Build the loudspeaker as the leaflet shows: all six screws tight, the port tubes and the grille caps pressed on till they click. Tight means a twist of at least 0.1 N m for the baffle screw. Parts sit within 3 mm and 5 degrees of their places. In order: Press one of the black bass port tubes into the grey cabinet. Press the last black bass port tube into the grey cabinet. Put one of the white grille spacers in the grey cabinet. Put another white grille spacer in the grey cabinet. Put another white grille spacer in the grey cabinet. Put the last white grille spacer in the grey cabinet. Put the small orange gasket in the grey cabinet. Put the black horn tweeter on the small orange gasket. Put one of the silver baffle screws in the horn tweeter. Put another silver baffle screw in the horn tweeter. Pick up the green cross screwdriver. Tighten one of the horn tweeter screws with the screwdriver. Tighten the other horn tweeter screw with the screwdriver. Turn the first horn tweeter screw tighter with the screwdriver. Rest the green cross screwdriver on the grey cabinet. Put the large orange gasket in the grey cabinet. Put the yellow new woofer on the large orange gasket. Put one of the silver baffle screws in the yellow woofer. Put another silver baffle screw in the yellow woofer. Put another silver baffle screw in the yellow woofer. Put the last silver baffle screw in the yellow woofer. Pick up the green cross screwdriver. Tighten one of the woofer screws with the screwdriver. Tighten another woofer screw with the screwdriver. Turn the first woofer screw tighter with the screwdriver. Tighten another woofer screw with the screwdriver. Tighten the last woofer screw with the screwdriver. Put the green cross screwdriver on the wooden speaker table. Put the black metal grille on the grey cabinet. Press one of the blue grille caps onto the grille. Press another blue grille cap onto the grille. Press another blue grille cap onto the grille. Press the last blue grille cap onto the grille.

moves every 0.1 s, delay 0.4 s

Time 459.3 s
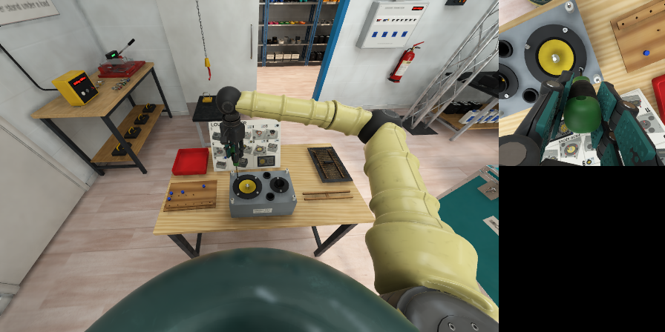C548 R486622379500600500424500565030e605579364 E495548

R500502501501551500500e500500500
R500502502500551500500e500499500
R500502502500551500500e501499500
R501502501500551500500e501500500
R501502500500551500500
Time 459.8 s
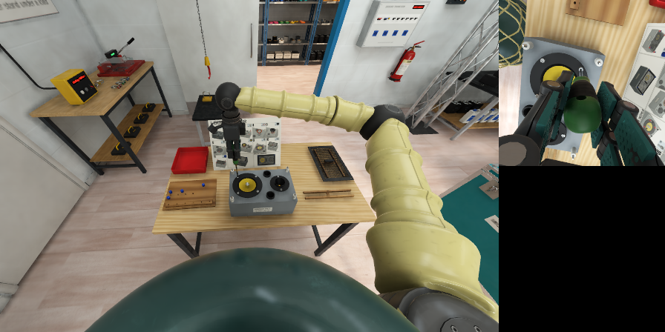C548 R486619380500600500510500600030e605575364 E495548

R501502500500551500500e502500499
R501502500500551500500e502502500
R501502500500551500500e502502499
R501502500500551500500e503498499
R501502499501551500500e503500499
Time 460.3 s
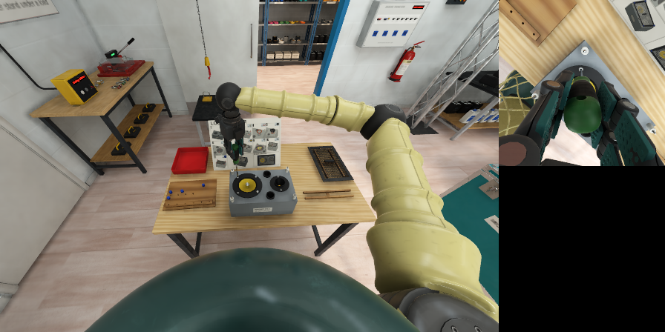C548 R487620380500600500587500550030e605574364 E495548

R501502499501551500500e503499499
R501502499501551500500
R501502499501552500500e503499499
R501502499501552500500e503502499
R500502499500540500500
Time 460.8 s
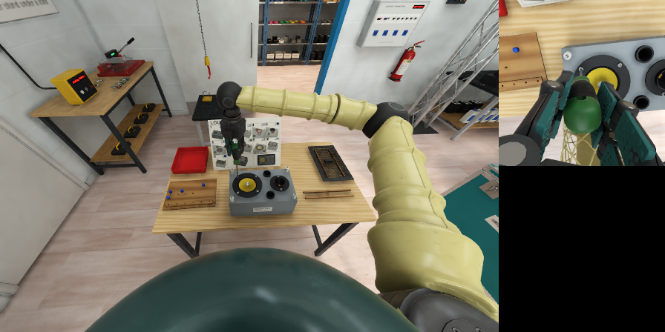C548 R487620380501600500591499459030e606573363 E495548

R500502500500519500500
R500502500501505500500
hold
hold
R500499501500481501500e501503500
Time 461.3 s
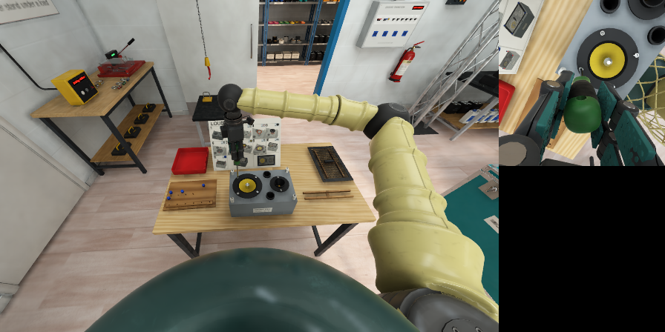C548 R488620380500600499525499403030e606573363 E495548

R500496502500462501500e500503500
R499496502500452500500e499501500
R498498501500449500500e498502501
R498498501500448500500e498502501
R498499501500448500500e499500501
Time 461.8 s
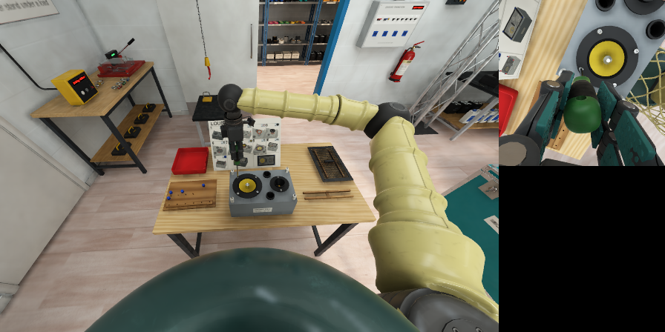C548 R488621380500600500530500405030e607574363 E495548

R498502499500448500500e498503501
R497499500500447500500e498502501
R497499500500447500500e497502501
R498499499499448500500e498502501
R498499498499448500500e498502501
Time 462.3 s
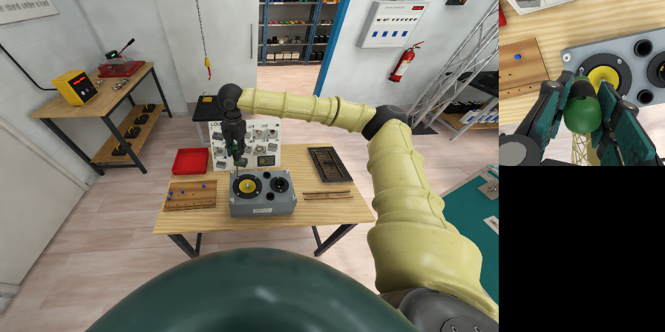C548 R487621380500600500594500467030e606575363 E495548

R498499498500447500500e499502501
R498500498500447500500e499502500
R499500498500448500500e499502500
R499500498500448500500e500501500
R499502498500448500500e500503500
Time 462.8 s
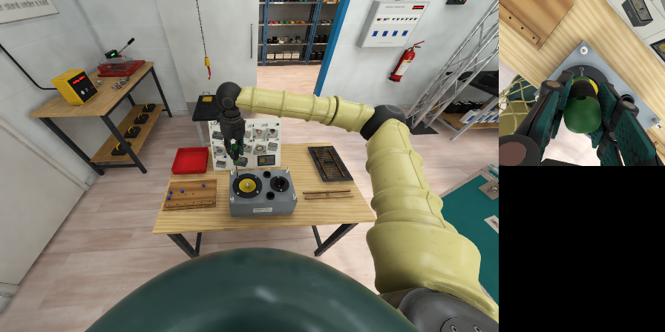C548 R486619380500600499580500560030e605575364 E495548

R500500498499447500500e501503500
R500498498499447501500e501500500
R501500498500448501500e503503499
R501498498499448500500e500502500
R501499499499448500500e499500500
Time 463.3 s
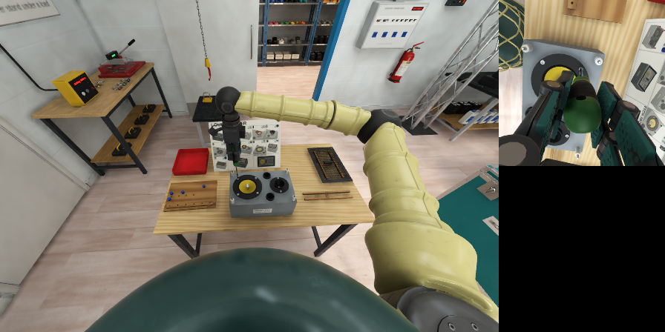C548 R486622379500600500496500600030e604579364 E495548

R500500499500447500500e501501500
R502500499500447501500e502501498
R502500499500448500500e502503499
R502498500500452500500e501500499
R500503499500469500500
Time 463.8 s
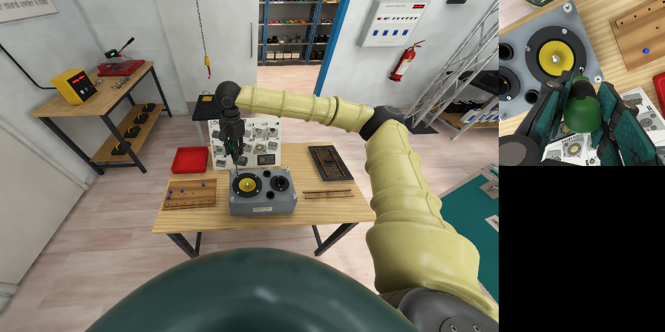C548 R486618378500600499420500560030e605576364 E495548

R500502500
R500503500500498500500
R500503500500503500500
R499503500500521500500e499502501
R498502500500541500500e499502501
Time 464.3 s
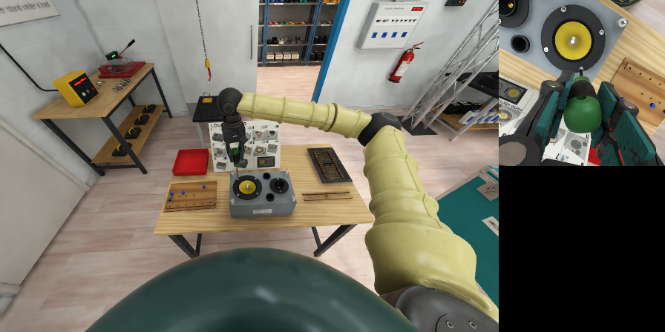C548 R487623378500600500404500471030e606581363 E495548

R498502500500550500500e497502501
R498502501500551500500
R498502501501552500500e499498500
R498502500501552499500e498502501
R498502501501552499500e498501501
